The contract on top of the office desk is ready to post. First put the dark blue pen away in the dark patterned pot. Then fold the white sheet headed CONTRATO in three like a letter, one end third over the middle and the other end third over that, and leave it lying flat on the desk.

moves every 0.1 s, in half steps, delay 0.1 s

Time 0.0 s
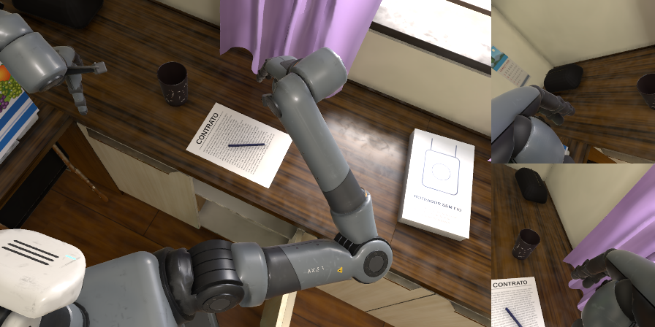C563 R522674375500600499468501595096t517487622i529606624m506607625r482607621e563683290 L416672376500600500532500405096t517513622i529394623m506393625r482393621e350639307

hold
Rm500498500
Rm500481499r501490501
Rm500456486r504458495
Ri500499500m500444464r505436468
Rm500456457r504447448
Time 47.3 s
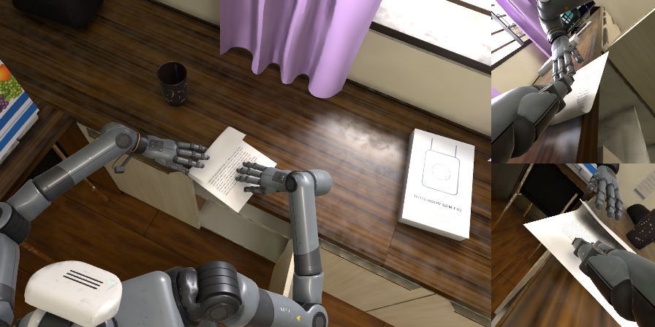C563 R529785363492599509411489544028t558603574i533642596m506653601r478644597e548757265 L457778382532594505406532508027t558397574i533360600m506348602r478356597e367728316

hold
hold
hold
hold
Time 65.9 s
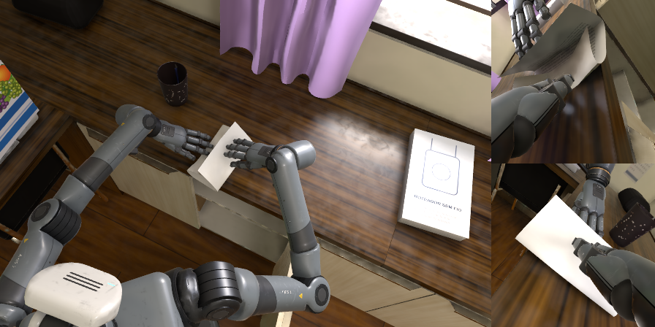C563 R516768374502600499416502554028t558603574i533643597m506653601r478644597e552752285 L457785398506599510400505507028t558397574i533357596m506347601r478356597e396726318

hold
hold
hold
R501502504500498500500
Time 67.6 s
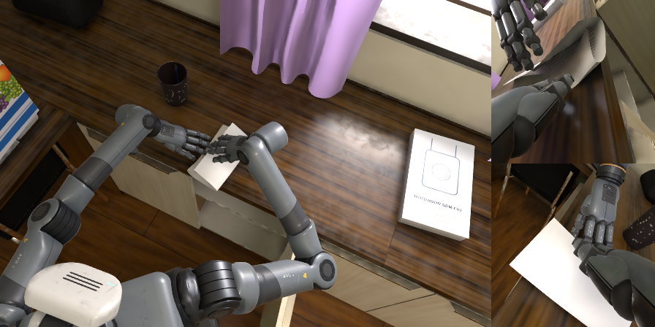C563 R507766376516598490417519553028t558603574i533643597m506653601r478644597e554747294 L456785398506599510400505507028t558397574i533357596m506347601r478356597e396726318

R506526500492500488500
R508526499492500490500 Lm499524520
R508526499495500491500
R506520500496500495500
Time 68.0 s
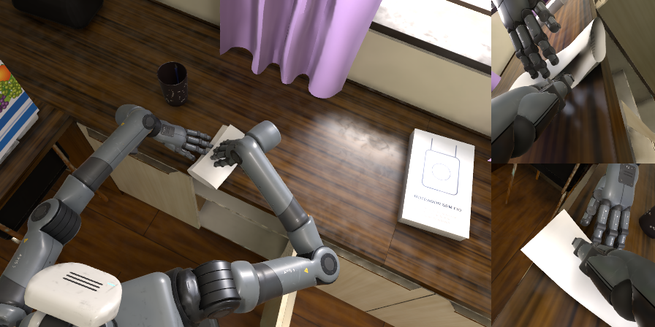C563 R509771375526595484420530551028t558603574i533643597m506653601r478644597e555744296 L457785398506599510400505507028t558397574i533357596m506347601r478356597e396726318

Lm499524520
Lm499524520
Lm499524520
Lm499524520
Lm499524520
R504514501505500509500
R512528498514500523500
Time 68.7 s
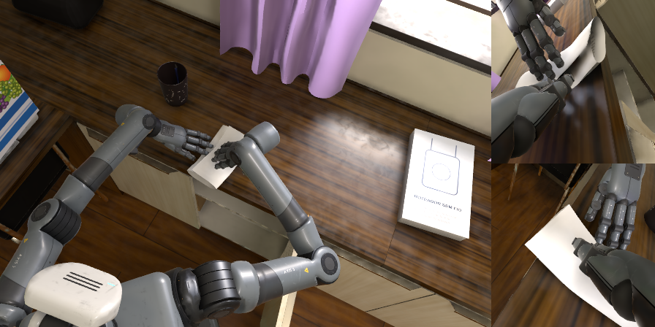C563 R510772374526595484419530551028t558603574i533643597m506653601r478644597e555745294 L457785398506599510400505507028t558397574i533357596m506347601r478356597e396726318

R519536493516500528500 Lm499524520
R520534491516500528500 Lm499524520
R520530491515500525500
R520526491513500521500
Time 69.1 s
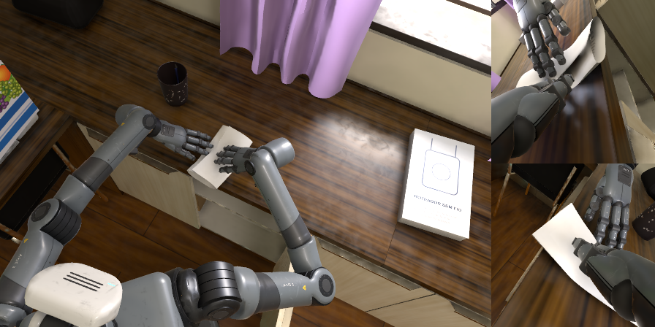C563 R512778373508600495416509553028t558603574i533643597m506653601r478644597e552752283 L457785398506599510400505507028t558397574i533357596m506347601r478356597e396726318

R521522493510500518500
R519520493510500516500
R513514495506500511500 Lm499524519
Lm499524519
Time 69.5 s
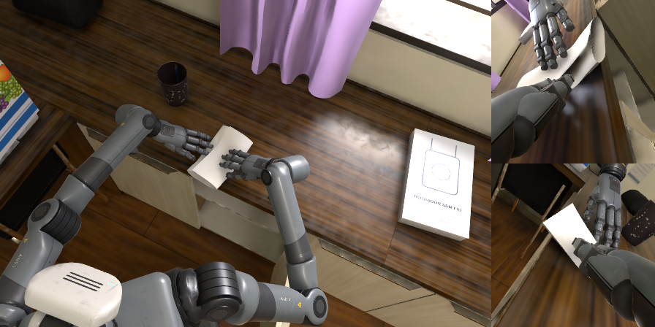C563 R516783371492600506416490553028t558603574i533643597m506653601r478644597e548758272 L457785398506599510400505507028t558397574i533357596m506347601r478356597e396726318

R501504504 Lm499524519
Lm499524519
hold
Lm499524520
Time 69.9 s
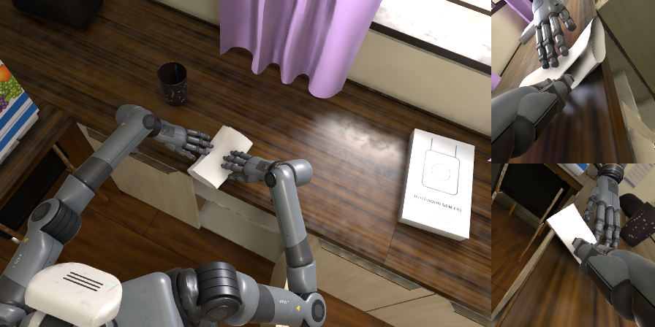C563 R516783370491599506416490553028t558603574i533643597m506653601r478644597e548758272 L457785398506599510400505507028t558397574i533357596m506347601r478356597e396726318

R491486510499500496500 Lm499524520
R477466519496500495500 Lm499524520
R466462524496500495500 Lm499524520
R462470526496500495500 Lm499524520
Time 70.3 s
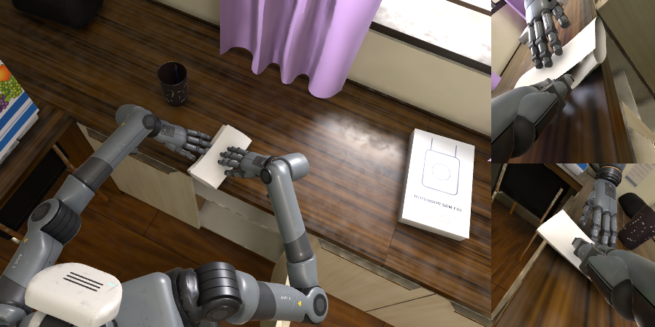C563 R513778372494600504416493553028t558603574i533643597m506653601r478644597e549757275 L457785398506599510400505507028t558397574i533357596m506347601r478356597e396726318

R492498507 Lm499524520
R536532481 Lm499524520
R564540465 Lm499524520
R569528461501500504500 Lm499525520
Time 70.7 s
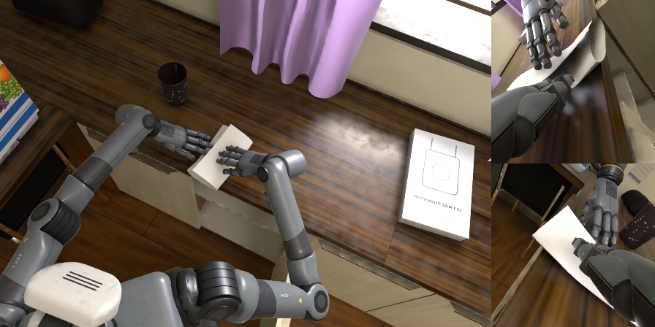C563 R517780370496600503416495553028t558603574i533643597m506653601r478644597e550756274 L457785398506599510400505507028t558397574i533357596m506347601r478356597e397726318

R555530470504500507500 Lm499524520
R536542481506500511500 Lm499524520
R518536492505500509500 Lm499524520
R508518499501500504500 Lm499524520
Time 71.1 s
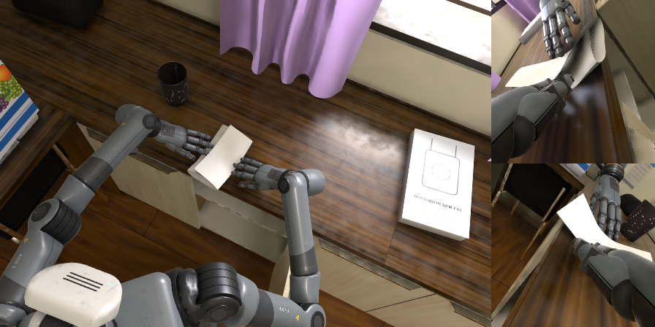C563 R525787365489599508416486553030t558603574i533643597m506656598r478644597e546759265 L457785398506599510400505507028t558397574i533357596m506347601r478356597e397726318

Rm500497504 Lm499524520
Rm500496505 Lm499524520
Rm500495506 Lm499524520
Lm499524520
Rm500494507 Lm499524520
R501506504m500494507 L494516500m499524520e511484502
R501508504m500493508 L494506500m499525520e503480503
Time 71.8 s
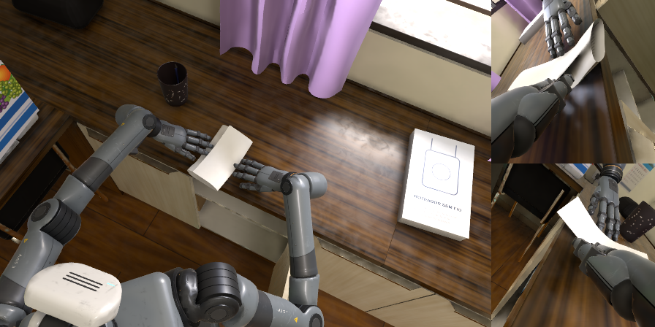C563 R525787365488599508416485553030t558603574i533643596m506656598r478644597e546759265 L457785398506599510400505507028t558397574i533357596m506347601r478356597e396725319

L488496502m499524520e500478506
Rm500492509 L481484507m499522518e501472508
Rm500491510 L474470511m499519515e495464510
R502508499 L476458510m499514510e491456511
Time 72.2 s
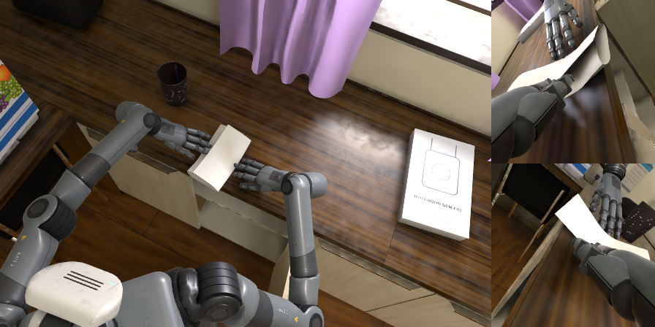C563 R525787365487599509416485552030t558603574i533643596m506656598r478644597e546759265 L455781399502600510400501507022t558397574i533357596m506360614r478356597e394720320

R502508499m500490511 L489464506m499506504
L499482503m500487491
R502502499m500489511 Lm500482486
R502496499m500489512 Lm500482485
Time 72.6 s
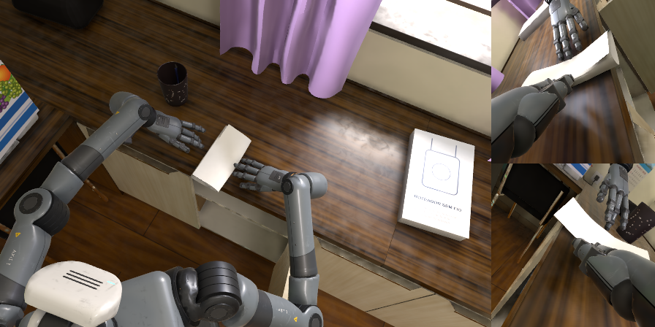C563 R525787365487599509416484552030t558603574i533643596m506655599r478644597e546759265 L452775400499600509400499506018t558397574i533357596m506368620r478356597e393716321

R500492500 L500502500
R500490500 Lm500494493
R506488498
R513488494m500495504
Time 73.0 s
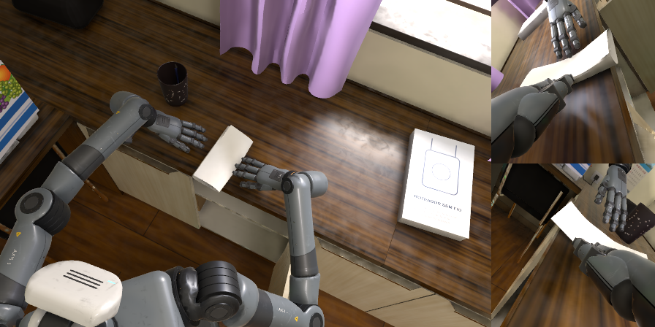C563 R525785365488599508416485553027t558603574i533643597m506649606r478644597e546759265 L452775400499600509400498506027t558397574i533357596m506350605r478356597e393716321

R521488487m500498501
R530490481m500501498 Lm500499499
R526494485m500506494
R512498492m500507494
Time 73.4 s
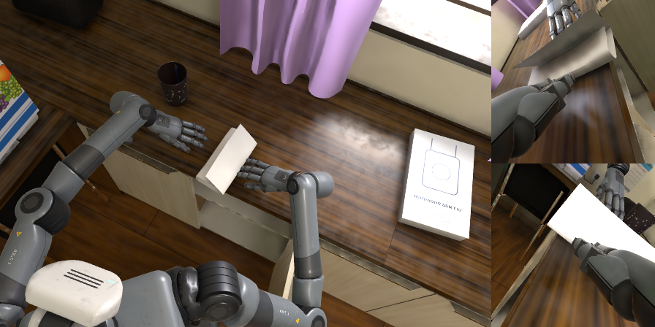C563 R531782362489599508416486553025t558603574i533643597m506646608r478644597e547757263 L452775400499600509400498506028t558397574i533357596m506347601r478356597e393716321

Rm500505495
Rm500503497
hold
hold
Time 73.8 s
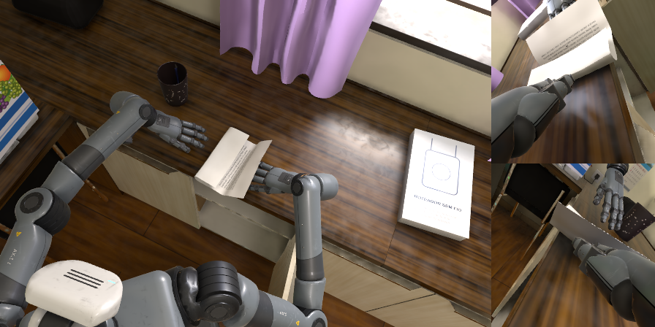C563 R531782361489599507416487553028t558603574i533643597m506652603r478644597e547757262 L452775400499600509400498506028t558397574i533357596m506347601r478356597e393716321

hold
R499496498 L497498499
hold
hold
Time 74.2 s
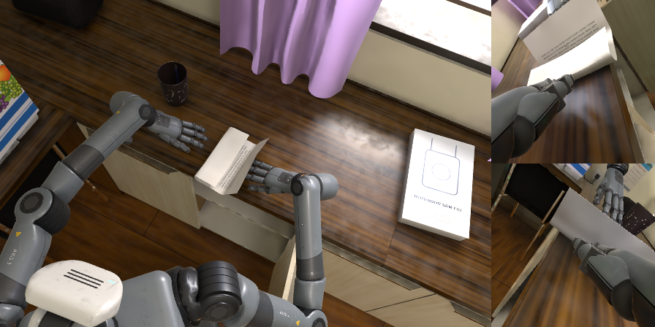C563 R531782361489599507416487553028t558603574i533643597m506653602r478644597e547757262 L452775400499600509400498506028t558397574i533357596m506347601r478356597e392716321

hold
hold
hold
R497500499 L500500500
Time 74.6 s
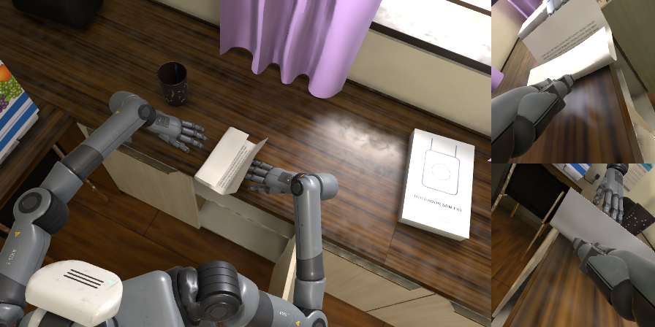C563 R531782361489599507416487553028t558603574i533643597m506653602r478644597e547757262 L452775400499600509400498506028t558397574i533357596m506347601r478356597e392716321

hold
hold
hold
hold
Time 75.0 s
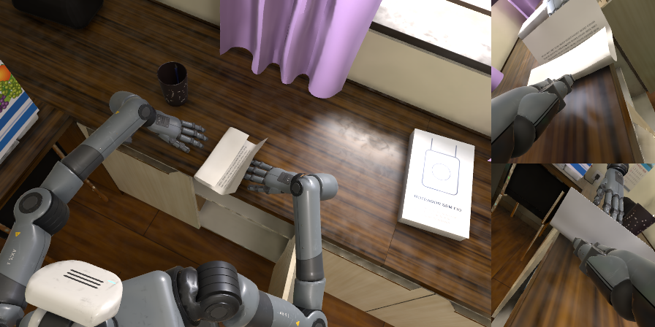C563 R531782361489599507416487553028t558603574i533643597m506653602r478644597e547757262 L452775400499600509400498506028t558397574i533357596m506347601r478356597e392716321

hold
hold
hold
R515504501501500502500 L514500485501500497500
R530508500 L529500469502500493500
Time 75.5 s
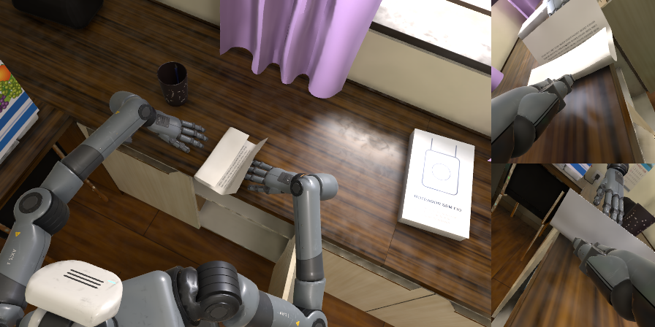C563 R531782361489599507416487553028t558603574i533643597m506653602r478644597e547757262 L452775400499600509400498506028t558397574i533357596m506347601r478356597e392716321

R532508500501500502500 L533500461502502493500
R532508500 L534500459502502493500e458508495
R534510501503500501500 L540502450502502493500e461504497
R534510501 L546506442502500493500
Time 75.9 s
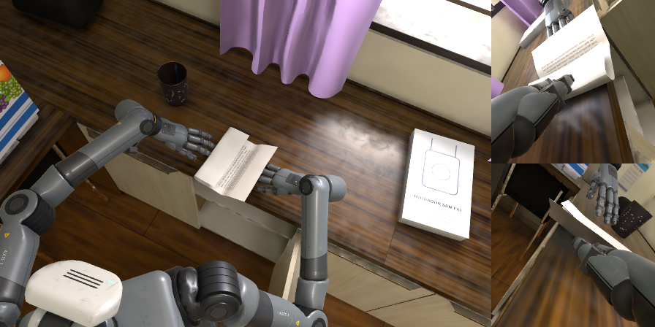C563 R539784361487599508416485553028t558603574i533643597m506653602r478644597e547757263 L460775391504599511400503507028t558397574i533357596m506347601r478356597e380719320

R532510500501500502500 L548506437501500491500
R530508500501500502500 L547506439499502492500
R519504500 L544514451501502496500
L540520463
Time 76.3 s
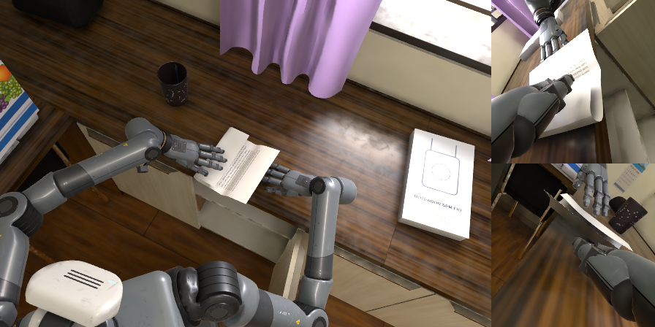C563 R545786361486599509417483553028t558603574i533643597m506653602r478644597e548757264 L469776379509599512401508507028t558397574i533357596m506347601r478356597e376721320

L523512480
L506504492
R498500501 Le498494501
L500500500
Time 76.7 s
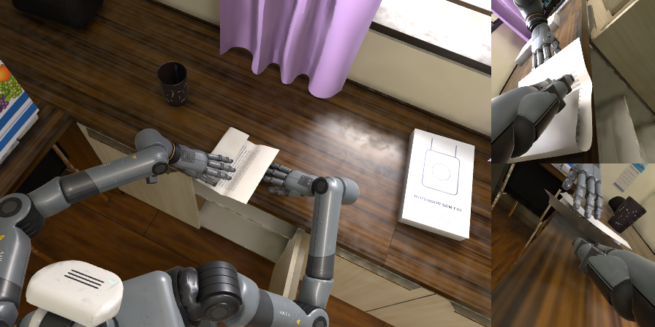C563 R546786361486599509417483553028t558603574i533643597m506653602r478644597e548757264 L474779374509599512401508507028t558397574i533357596m506347601r478356597e377722320

hold
hold
hold
L509514495
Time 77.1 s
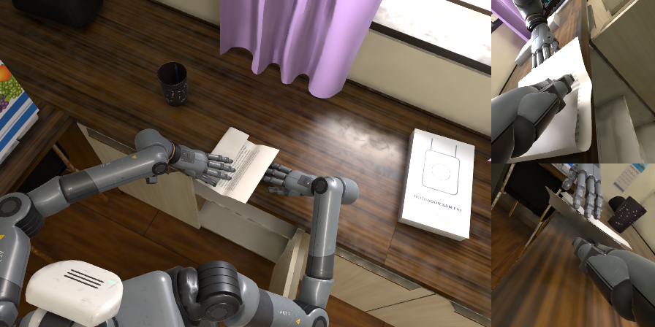C563 R546786361486599509417483553028t558603574i533643597m506653602r478644597e548757264 L475779374509599512401508508028t558397574i533357596m506347601r478356597e377721320

L518528490
L518534490
L510532492
L505532496
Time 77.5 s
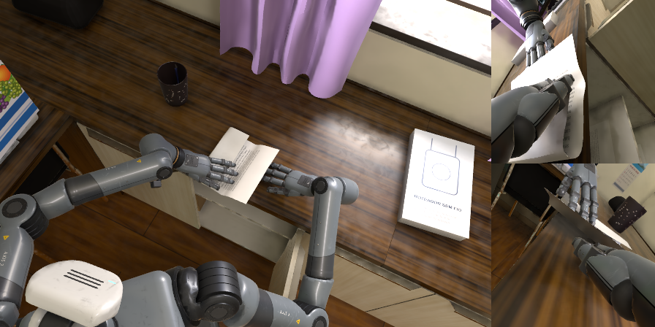C563 R546786361486599509417483553028t558603574i533643597m506653602r478644597e548757264 L478785372509599512401508508028t558397574i533357596m506347601r478356597e379725319

L502532499
L499524498m500502503
Lm500504505
Lm500506507
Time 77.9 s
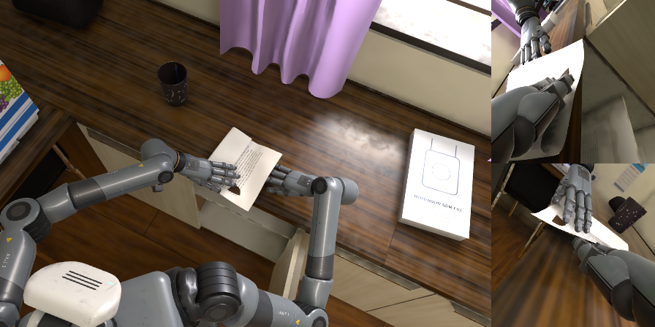C563 R545785361486599509417483553028t558603574i533643597m506653602r478644597e548756264 L478788372512599512401511507032t558397574i534354592m506343596r478356597e379727318

Li499504505m500507508
Li499505506m500507509
Lm500508510
Li499505506m500509510
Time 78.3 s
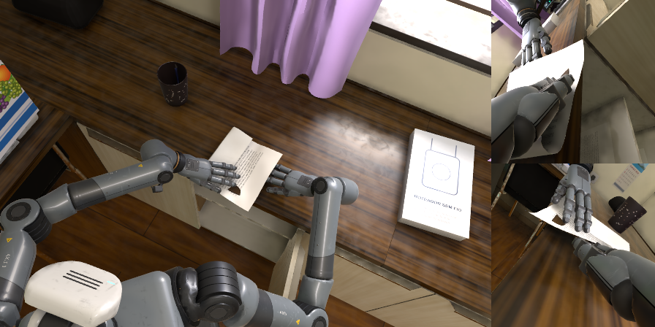C563 R545786361486599509417483553028t558603574i533643597m506653602r478644597e548757264 L478789372513598512401512507031t558397574i534355593m506344597r478356597e379728318

Li499505507m500509510
Li499506507m500509510
Li499506507m500510510
Lm500510511
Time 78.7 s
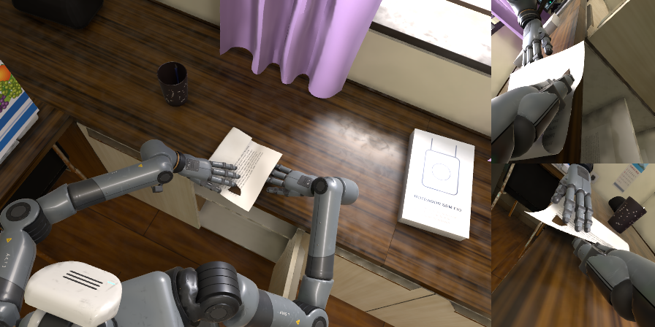C563 R545786361486599509417483553028t558603574i533643597m506653602r478644597e548757264 L479788372514598512401513507030t558397574i534356595m506345599r478356597e379728318

Li499505506
Li499505506m500510511
hold
Li499506506m500511511
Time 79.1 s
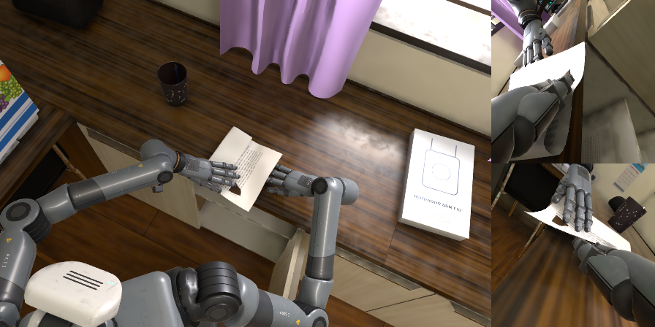C563 R545786361486599509417483553028t558603574i533643597m506653602r478644597e548757264 L479788372514598512401513507029t558397574i533356596m506346600r478356597e379728318

Lm500511511
Lm500511511
Lm500511511
Lm500511511
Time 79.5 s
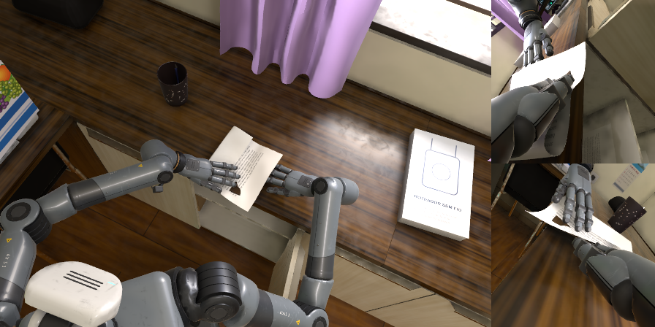C563 R546786361486599509417483553028t558603574i533643597m506653602r478644597e548757264 L479788372514598512401514507028t558397574i533357596m506346600r478356597e379728318

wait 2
R496494508
R491486511 Lm500512512
R487482517501500502500
R486480520501500504500
R487482524501500504500
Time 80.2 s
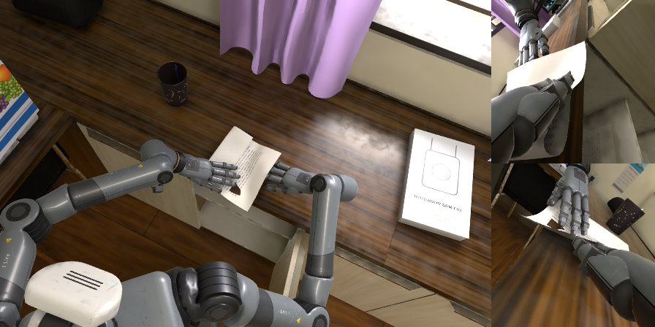C563 R543782364485598510417482553028t558603574i533643597m506653602r478644597e549756267 L479788372514598512401514507028t558397574i533357596m506346601r478356597e379728318

R486486526503500503500
hold
R498500505501500502500
Lm500513513
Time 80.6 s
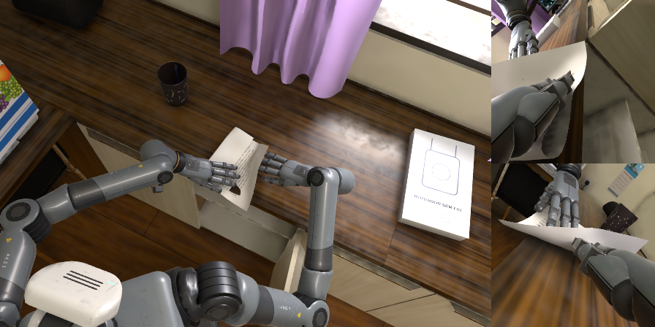C563 R541780367483598511417480552028t558603574i533643597m506653602r478644597e549757269 L479788372514598512401514507028t558397574i533357596m506346601r478356597e379728318

hold
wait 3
R501502504
Lm500513513
hold
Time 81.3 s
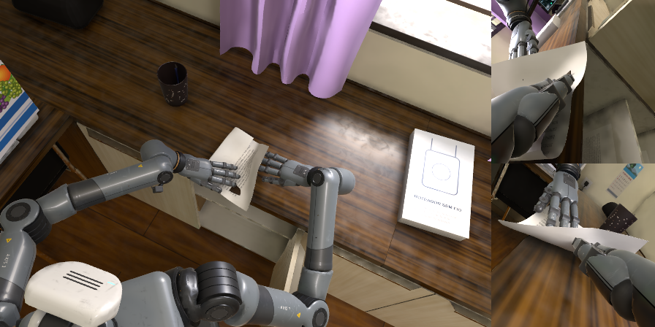C563 R541780368483598511417479552028t558603574i533643597m506653602r478644597e549757270 L479788372514598512401514507028t558397574i533358596m506347601r478356597e379728318

hold
Lm500514513
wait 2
L494520500484500510500i499504505
R501502502 L493520498470502506500
L495520498466502505500
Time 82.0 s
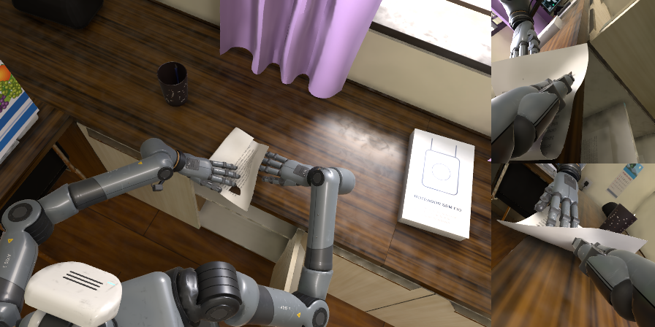C563 R541780368483598511417479552028t558603574i533643597m506653602r478644597e549757270 L479788371516599502402516506028t558397574i533359598m506347601r478356597e382730318

L496518495466500505500
L497512491468498507500i499503503e536494500
L498508488471492508500i500501500e525482506
L503510484484484510500i500497496e494482506
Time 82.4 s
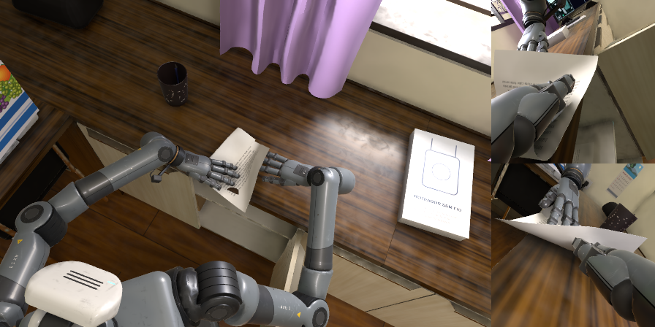C563 R541780368483598511417479552028t558603574i533643597m506653602r478644597e549757270 L479788369519597483402520501026t558397574i533362602m506347601r478355595e387731318

L504512482498478511500i501495495
L502516489512486515500
L499518498521496518500r500502502
L498518501514500516500i500500499
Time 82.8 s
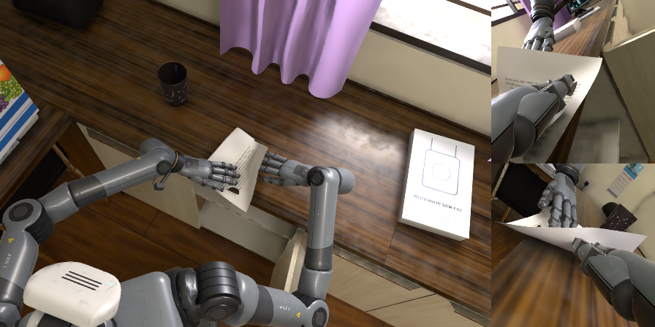C563 R541780368483598511417479552028t558603574i533643597m506653602r478644597e549757270 L480788367518598491402518491028t558397574i533357597m506348602r478356597e380727319

Li500499498m500512512r500500501
Li500499499r500499500
Li500500499
Li500501501r500499499
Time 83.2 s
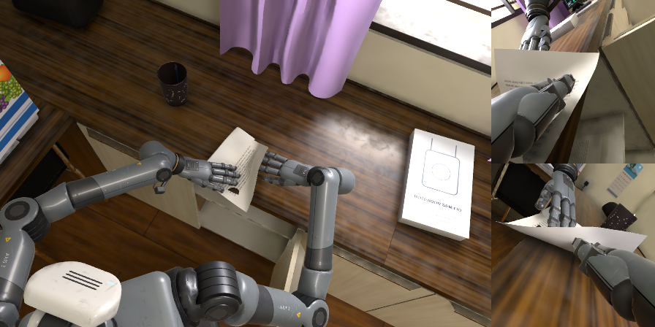C563 R541780368483598511417479552028t558603574i533643597m506653602r478644597e549757270 L480788367518598494402517492029t558397574i533356596m506347601r478355597e379726319

Lr500499498
R503504501
R514516491499500498500
R525528481497500497500
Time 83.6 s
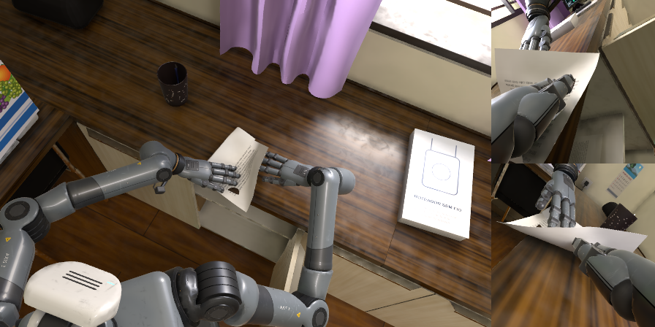C563 R541780367483598511417480552028t558603574i533643597m506653602r478644597e549757270 L480788367518598494402517492028t558397574i533357596m506347601r478356597e379726319

R526532478497500497500 L499516498
R521528480497500497500 Lm500513513
R511516488
Lr500498497
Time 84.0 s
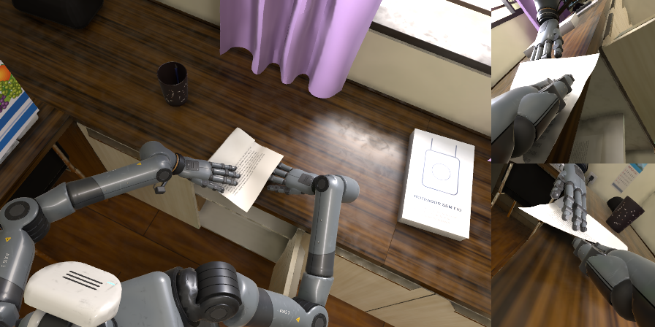C563 R546786362485598509417483553028t558603574i533643597m506653602r478644597e548757266 L480788367518598494402517492028t558397574i533357596m506347601r478356598e379726319

Lr500498496
Lr500498496
Lm500514512r500498495
L501516502496500512500r500497493
L508516512496496512500r500498495
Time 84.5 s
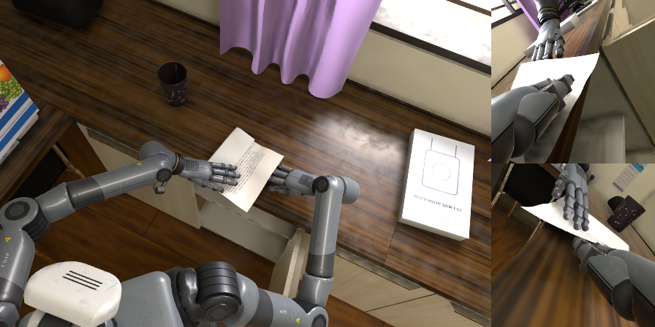C563 R546786362485599509417483553028t558603574i533643597m506653602r478644597e548757266 L480788367518598494402517492028t558397574i533357596m506347601r478355596e379726319

L515516526496492512500r500501501
L520516533496490512500r500500502
L518516534498490511500m500513513
L510516524509494514500r500502503
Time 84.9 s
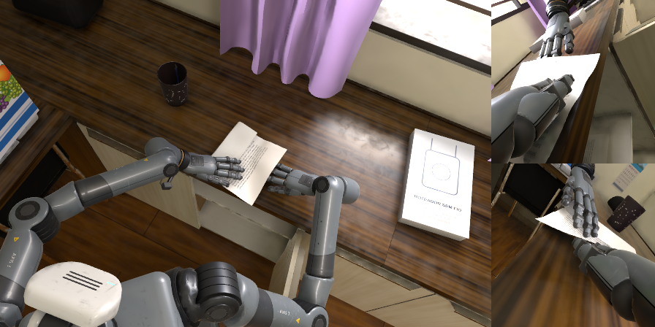C563 R546786362485599509417483553028t558603574i533643597m506653602r478644597e548757266 L484788372518598494402517487028t558397574i533357596m506347601r478354594e385727319

L500516513519496519500e510468509
L497514503522496520500e502456512
L497514503519498519500
L497514503510498516500m500515515
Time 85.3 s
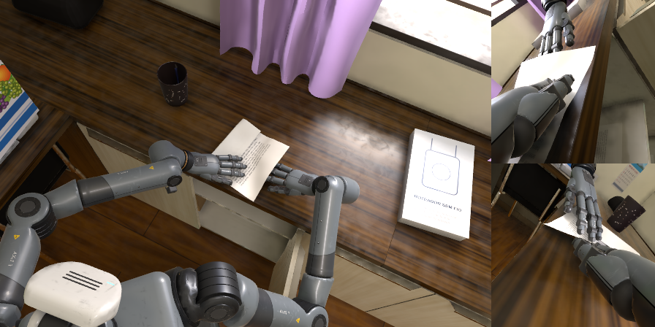C563 R546786362485598509417483553028t558603574i533643597m506653602r478644597e548757266 L485788375513598512402514487029t558397574i533357596m506347601r478356597e385721320

hold
hold
hold
L496518501i500501501
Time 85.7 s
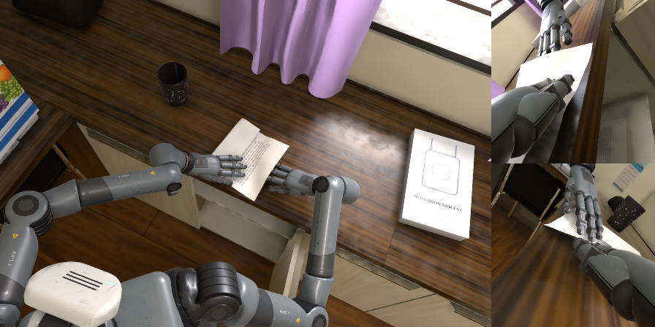C563 R546786362485598509417483553028t558603574i533643597m506653602r478644597e548757266 L485788375512598514402514487028t558397574i533357596m506347601r478356597e384720321

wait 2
R491494499500506500500
R480486498500510500500 Lm500515514
R479484505501508502500 Li500501502
R482482515504502507500
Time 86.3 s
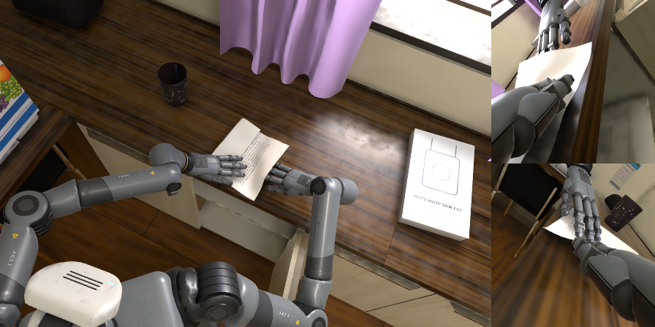C563 R544784362486598510419483556028t558603574i533643597m506653602r478644597e547757264 L485788375512598514402514487028t558397574i533357596m506347601r478356597e384720320

R483482525505500509500
R481486532504500507500
R481492538504500505500 Li500501501
R485494541504500505500
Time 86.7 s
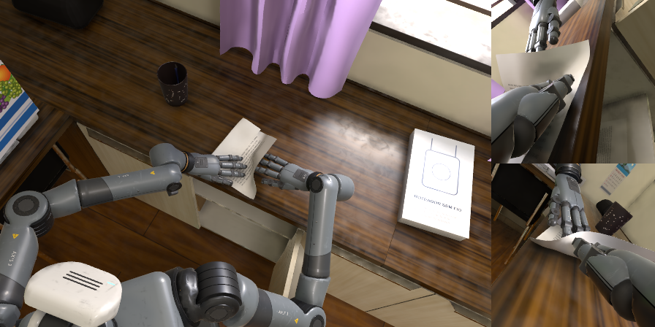C563 R539780367481597514421476556028t558603574i533643597m506653602r478644597e547759268 L485788375512598514402514487028t558397574i533357596m506347601r478356597e384720320

R493498528
hold
hold
hold
